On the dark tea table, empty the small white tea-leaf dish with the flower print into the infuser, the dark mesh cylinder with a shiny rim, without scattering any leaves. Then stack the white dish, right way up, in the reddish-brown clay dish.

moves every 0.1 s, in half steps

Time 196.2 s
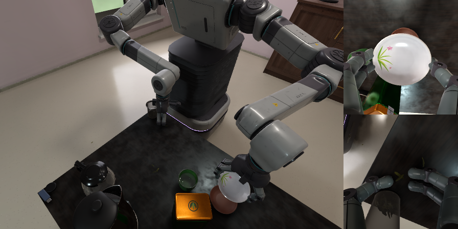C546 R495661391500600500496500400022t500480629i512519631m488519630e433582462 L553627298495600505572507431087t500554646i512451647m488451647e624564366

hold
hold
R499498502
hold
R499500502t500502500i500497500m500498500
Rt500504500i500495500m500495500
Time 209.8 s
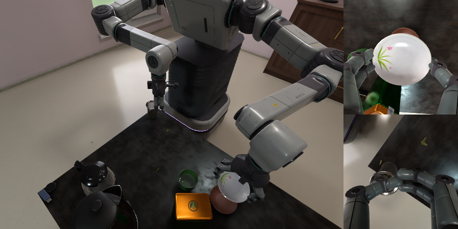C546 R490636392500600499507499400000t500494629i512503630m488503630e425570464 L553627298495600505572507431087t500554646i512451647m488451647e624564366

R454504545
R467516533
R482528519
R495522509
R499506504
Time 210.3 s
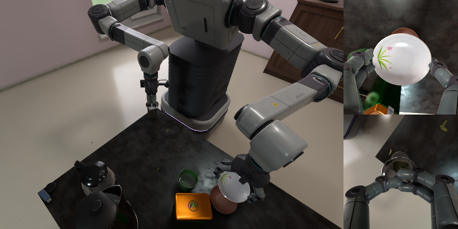C546 R483641398500600500507500400000t500494629i512503630m488503630e420573472 L553627298495600505572507431087t500554646i512451647m488451647e624564366

hold
hold
hold
hold
hold
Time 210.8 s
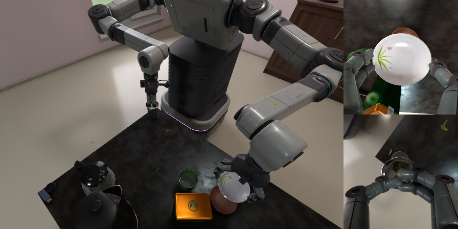C546 R483641399500600500507500400000t500494629i512503630m488503630e420573472 L553627298495600505572507431087t500554646i512451647m488451647e624564366

hold
hold
hold
hold
hold
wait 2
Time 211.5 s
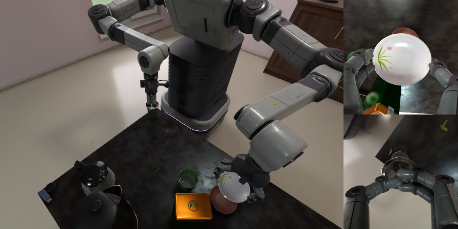C546 R483641399500600500507500400000t500494629i512503630m488503630e420573472 L553627298495600505572507431087t500554646i512451647m488451647e624564366

hold
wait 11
Rt500499500i500502500m500501500
Rt500492501i500509501m500509501
Rt500487502i500515501m500515501
Rt500487501i500514500m500514500
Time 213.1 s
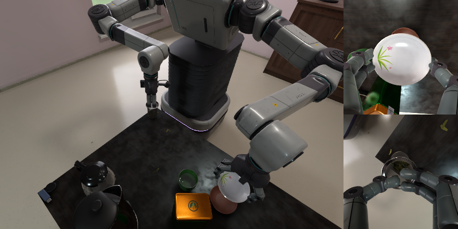C546 R483641399500600500507500400005t500488630i512510631m488509630e420573472 L553627298495600505572507431087t500554646i512451647m488451647e624564366

Rt500492500m500510500
hold
Ri500502500
hold
hold
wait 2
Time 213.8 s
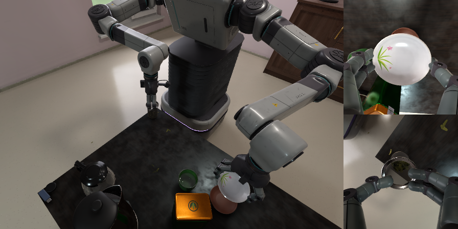C546 R483641399500600500507500400023t500480630i512519630m488519630e420573472 L553627298495600505572507431087t500554646i512451647m488451647e624564366

R514488484500494500500t500499500i500501500m500501500
R529480466500488500500
R542480454500486500500e542488449
R546484449500484500500e549488445
R547488447498484499500e555494448
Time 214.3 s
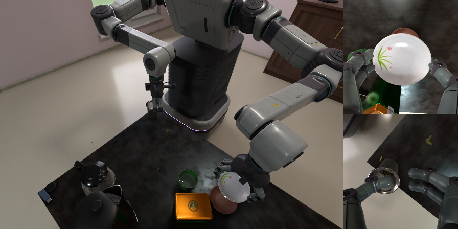C546 R490638390500600500517500401024t500479629i512520630m488520631e427571463 L553627298495600505572507431087t500554646i512451647m488451647e624564366

R549492447498484499500e558498451
R549496447498486499500e560500451
R546500449500488500500
R536520458500492500500
R522544474
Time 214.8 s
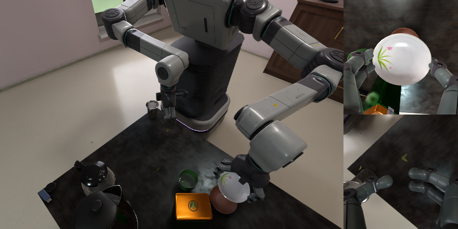C546 R502639376500600501528501404024t500479629i512520630m488520631e442571452 L553628298495600505572507431087t500554646i512451647m488451647e624564366

R510564491
R503568499
R499562502
R501552503e515522499
R501540503497500501500
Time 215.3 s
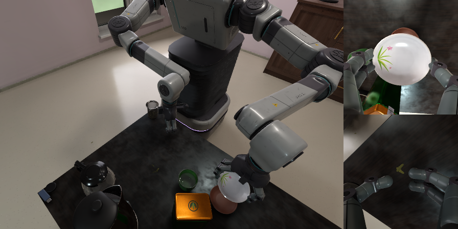C546 R503655375500600501528501404024t500479629i512520630m488520631e446578451 L553627298495600505572507431087t500554646i512451647m488451647e624564366

R499530502
R499522502
R499518502
hold
R499500502
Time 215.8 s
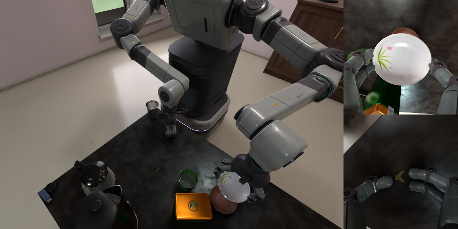C546 R503662375500600500528500404024t500479629i512520630m488520631e448581452 L553627298495600505572507431087t500554646i512451647m488451647e624564366

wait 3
R499498502
R499500502t500505500i500495500m500495500
hold
Rt500505500m500495500
Rt500503500i500495500m500495500
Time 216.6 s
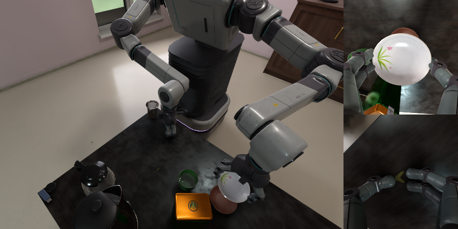C546 R503662375500600500528500404016t500483629i512516630m488516631e448581452 L553627298495600505572507431087t500554646i512451647m488451647e624564366

Rt500503500i500495500m500495500
Rm500495500
Rt500503500i500495500m500495500
Rt500504500i500495500m500495500
Rt500504500i500495500m500495500
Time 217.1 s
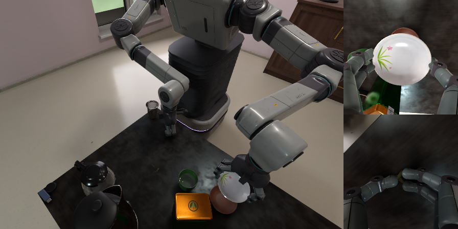C546 R503662375500600500528500404005t500487630i512509630m488509631e448581452 L553627298495600505572507431087t500554646i512451647m488451647e624564366

R499498502t500504500i500495500m500495500
R499500502t500504500
Rt500504500
R501502504t500504500i500495500m500495500
Rt500504500
